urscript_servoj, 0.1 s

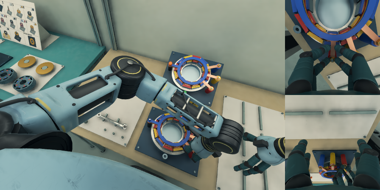R joints 81 86 -106 123 -92 60 36, 351 -291 987, 0 26 -97, -100 1 0, 112, tips 19 -66 132, 19 66 131, -19 66 131, -19 -66 131. L joints 74 -10 -104 87 73 -83 -105, 302 -121 965, 4 8 -100, 90 -44 0, 7, tips 18 12 131, 19 -12 131, -19 -13 131, -19 13 132. Torso joints 843. Base. Camera 118 24 1531, 51 21 -83, 38 -93 0
servoj([1.4066, 1.4933, -1.8519, 2.1497, -1.6140, 1.0491, 0.6214]) # right
rq_move(0) # right
set_thumb([0.019, -0.066, 0.132]) # right
set_index([0.019, 0.066, 0.131]) # right
set_middle([-0.019, 0.066, 0.131]) # right
set_ring([-0.019, -0.066, 0.131]) # right
servoj([1.2960, -0.1798, -1.8169, 1.5248, 1.2815, -1.4502, -1.8311]) # left
rq_move(238) # left
set_thumb([0.018, 0.012, 0.131]) # left
set_index([0.019, -0.012, 0.131]) # left
set_middle([-0.019, -0.013, 0.131]) # left
set_ring([-0.019, 0.013, 0.132]) # left
set_torso([0.843])
set_base([0.000, 0.000, 0.0000])

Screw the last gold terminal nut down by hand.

servoj([1.4066, 1.4924, -1.8518, 2.1490, -1.6137, 1.0493, 0.6217]) # right
set_index([0.019, 0.066, 0.132]) # right
set_middle([-0.019, 0.066, 0.132]) # right
set_ring([-0.019, -0.067, 0.131]) # right
servoj([1.3062, -0.1812, -1.8233, 1.5257, 1.2830, -1.4404, -1.9498]) # left
set_thumb([0.019, 0.012, 0.131]) # left
set_middle([-0.019, -0.008, 0.130]) # left
set_ring([-0.019, 0.010, 0.131]) # left
